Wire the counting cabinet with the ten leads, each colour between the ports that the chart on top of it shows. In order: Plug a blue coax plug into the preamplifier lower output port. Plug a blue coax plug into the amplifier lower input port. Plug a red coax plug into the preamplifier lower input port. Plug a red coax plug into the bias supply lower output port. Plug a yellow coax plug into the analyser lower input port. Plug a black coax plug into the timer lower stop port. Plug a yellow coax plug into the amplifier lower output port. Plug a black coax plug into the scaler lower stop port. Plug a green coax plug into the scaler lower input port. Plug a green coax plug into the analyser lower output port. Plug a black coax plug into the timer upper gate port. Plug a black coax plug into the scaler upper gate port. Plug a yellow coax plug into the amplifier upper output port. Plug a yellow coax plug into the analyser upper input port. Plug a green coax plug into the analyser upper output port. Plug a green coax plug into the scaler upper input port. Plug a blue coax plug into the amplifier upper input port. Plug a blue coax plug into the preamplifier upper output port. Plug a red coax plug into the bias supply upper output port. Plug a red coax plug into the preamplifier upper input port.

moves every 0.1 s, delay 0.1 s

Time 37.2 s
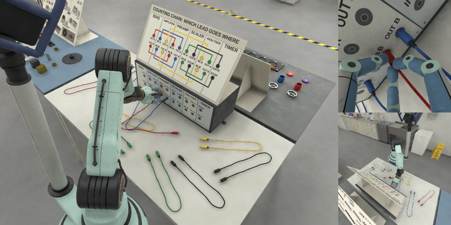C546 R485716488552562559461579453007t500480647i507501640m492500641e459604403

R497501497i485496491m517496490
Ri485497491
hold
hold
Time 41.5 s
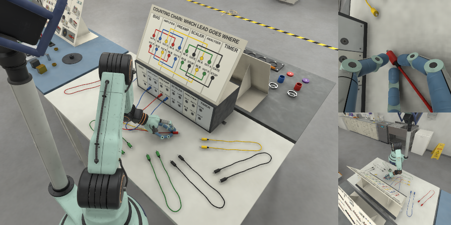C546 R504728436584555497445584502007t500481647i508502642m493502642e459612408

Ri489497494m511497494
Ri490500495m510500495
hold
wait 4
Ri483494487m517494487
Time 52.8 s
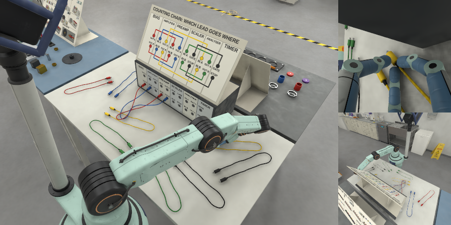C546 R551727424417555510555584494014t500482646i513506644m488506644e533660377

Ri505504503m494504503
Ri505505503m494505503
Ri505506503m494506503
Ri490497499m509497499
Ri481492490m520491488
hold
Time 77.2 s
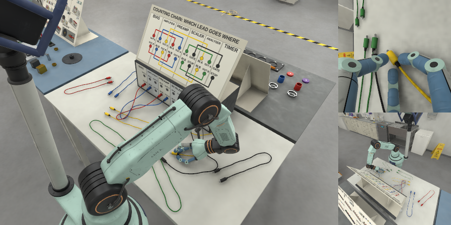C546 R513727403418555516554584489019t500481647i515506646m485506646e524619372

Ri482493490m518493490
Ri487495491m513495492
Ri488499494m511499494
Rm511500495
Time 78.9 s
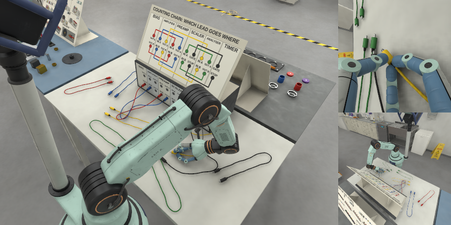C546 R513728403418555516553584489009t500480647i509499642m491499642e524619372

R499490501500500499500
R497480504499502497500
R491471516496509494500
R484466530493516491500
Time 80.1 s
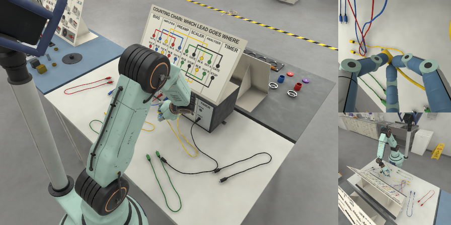C546 R491702449466579551533560427009t500480647i509499642m492499642e483584371

R480493546498530497500
R481496544499529497500
R484500538500526497500
R486502531500523497500
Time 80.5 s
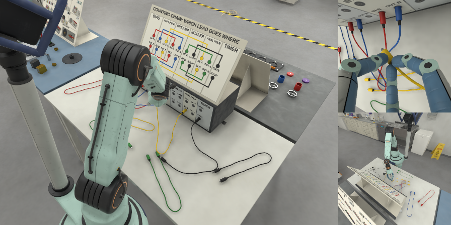C546 R483701467493582557502558418008t500480647i509499642m492498642e473584376

R489504525500521498500
R488505523500520498500
R489506521501519497500
R488508521502519497500
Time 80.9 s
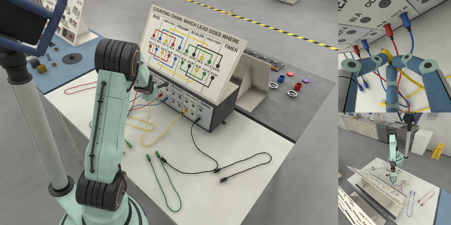C546 R479703477513582556479558421008t500480647i508499642m493498641e466587384

R486511522504522497500
R485515523506525496500
R487516521507524495500
R491517519507521495500
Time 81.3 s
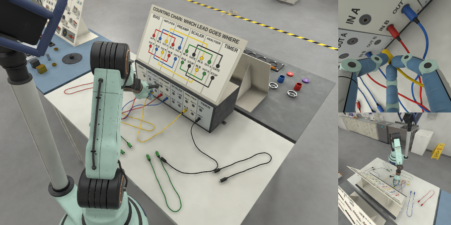C546 R474709486536576553457565437008t500480647i508499642m493498641e458596395

R498514515505513497500
R503510511503506498500
R503505505
hold
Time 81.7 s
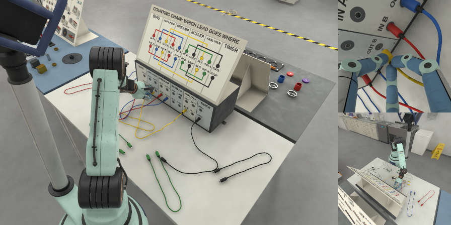C546 R474714491546572552452569446008t500480647i508498642m493498641e454603402

R500500500
hold
R500500500500500499500
R500501501502501497500
R499502502505501496500
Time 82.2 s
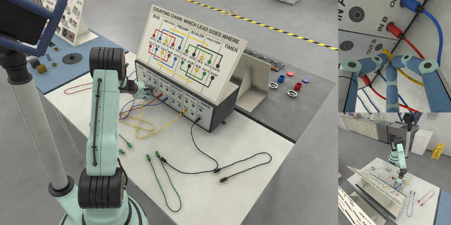C546 R474714491547572552453570446008t500480647i508498642m493498641e454603402

R498503503506501495500
R499503503505501495500
R500502503503501497500
R501501503
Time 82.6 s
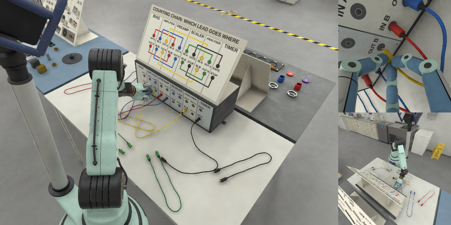C546 R474715492552564556457577452007t500480647i508498642m493498641e452606404

R501502503
R502502503
R502501503
R503500504
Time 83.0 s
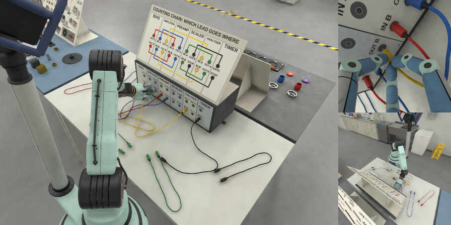C546 R474715494552564556457577453007t500480647i508498642m493498641e452607405

R504500504
R504500504
R506499506
R507498507
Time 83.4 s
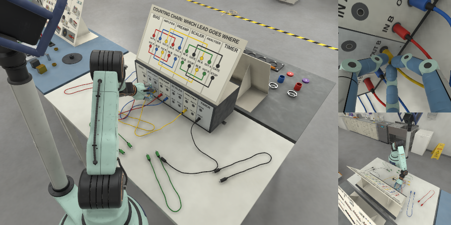C546 R475715495552564556457577453007t500480647i508499642m493498641e453608406

R508499508
R508500508
Ri483495489m517495489
Ri483495489
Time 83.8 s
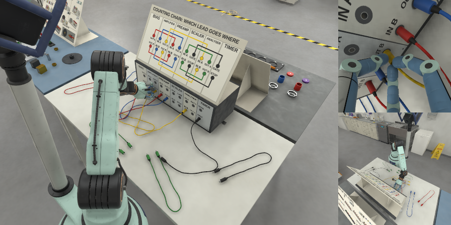C546 R477715496552564556457577453007t500480647i508501642m493501642e453608406

R502501503
R500501499
R498501498
R497501497
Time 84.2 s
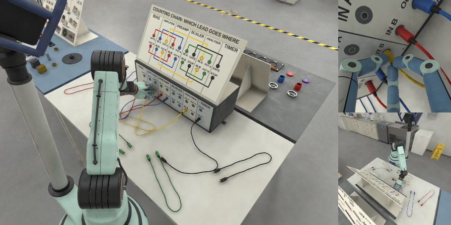C546 R476715496552564556457577453007t500480647i508500642m493499642e453608406

hold
Ri483498490m517498490
hold
hold
Rt500497500i516513506m483514506
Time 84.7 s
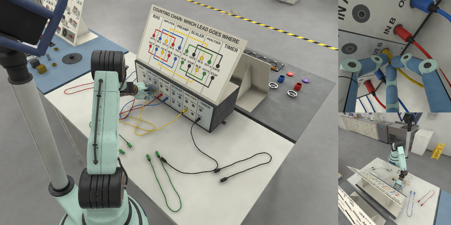C546 R476716496552564556457577453007t500480647i508498641m493498641e453608406

Ri519516506m480516506
Ri521518506m479518506
Ri508509503m492508503
Ri499502500m501502500
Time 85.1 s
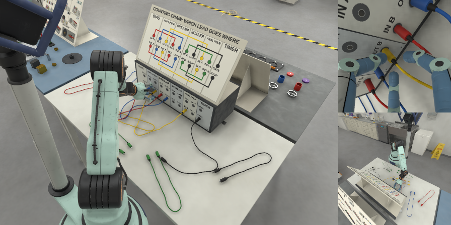C546 R476715495552564556457577453037t500478647i525514647m475514647e453608406

Ri495498500m504499500
R498496498500501500500i495497499m504498499
R496488495500502500500i497498499
R496483488501507502500
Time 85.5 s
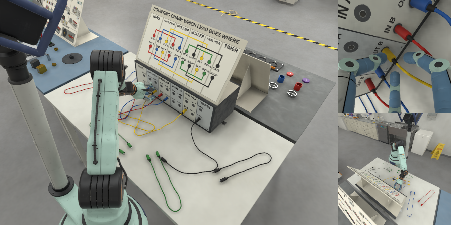C546 R475713494553564556456577454031t500478647i520512647m479513647e452606404

R498483480502517506500m501499500
R502487475503525510500
R506493472503528511500
R509498472503529511500
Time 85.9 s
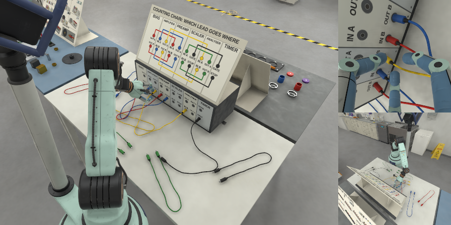C546 R476708484560569540435572475029t500478647i519512646m480512647e451601400

R510500472503530511500
R510501472503531511500
R510501471502531511500
R510502471501530510500
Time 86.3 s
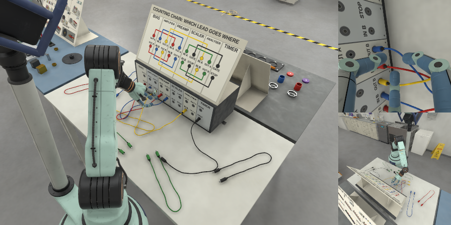C546 R480708471561578516421560511029t500478647i519512646m480512647e453599398

R510502471501530510500
R511502472501530510500
R510502472501531510500
R510502473501530510500
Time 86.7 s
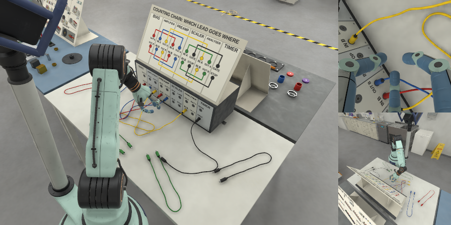C546 R484709457551586493426548547029t500478647i519512646m480512647e458597397

R510502473500530510500
R510502473500530509500
R509503473499531509500
R509503473499531509500
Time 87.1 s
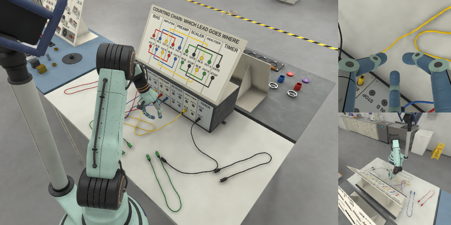C546 R487710445531592474449538577029t500478647i519512646m480512647e465596395

R509502474499530509500
R509502474498529509500
R509502475498530509500
R509502476498529508500
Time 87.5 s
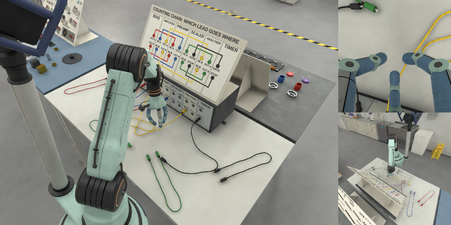C546 R491711434504594465483535592029t500478647i519512646m480512647e474595391

R508502475498530509500
R508502475497530509500
R509501477497529508500
R508502477497530509500
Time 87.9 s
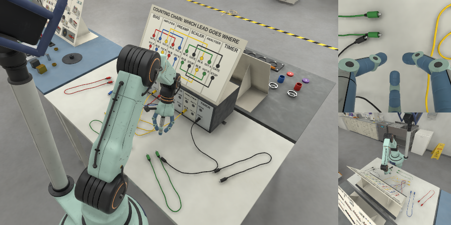C546 R493712423476591466520539590029t500478647i519512646m480512647e483594387

R508502477497529509500
R508502477496529509500
R508501478496529508500
R507501478496529508500
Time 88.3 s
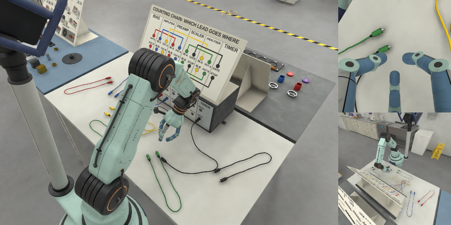C546 R496712414452585478551548572029t500478647i519512646m480512647e492594380

R507501478496530509500
R508502478496530509500
R508502479496529509500
R507502480496528509500
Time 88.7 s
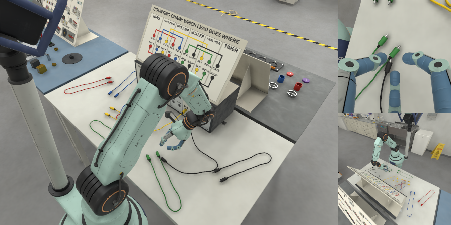C546 R499713405435576499570559541029t500478647i519512646m480512647e500594373

R506502480496529509500
R506502480496529509500
R506502480495529509500
R506503481495529510500
